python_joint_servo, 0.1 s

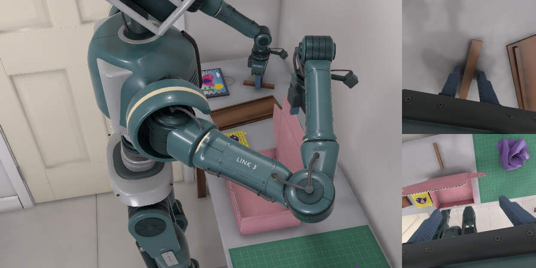R joints 83 51 -58 122 -79 115 -108, 362 -207 386, 0 0 -100, 0 -100 0, 110. L joints 70 51 -109 63 95 -54 -17, 484 426 15, 0 0 -100, -49 -87 0, 33. Torso joints 504. Base. Camera -36 -935 1141, 15 71 -69, 97 -23 -3
right.servo_j([1.449, 0.883, -1.010, 2.121, -1.384, 2.007, -1.884])
right.gripper.move(0.110)
left.servo_j([1.220, 0.892, -1.906, 1.097, 1.650, -0.935, -0.290])
left.gripper.move(0.033)
torso.move(0.504)
base.move(0.000, 0.000, 0.000)

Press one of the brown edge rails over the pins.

left.servo_j([1.220, 0.891, -1.905, 1.096, 1.649, -0.934, -0.290])
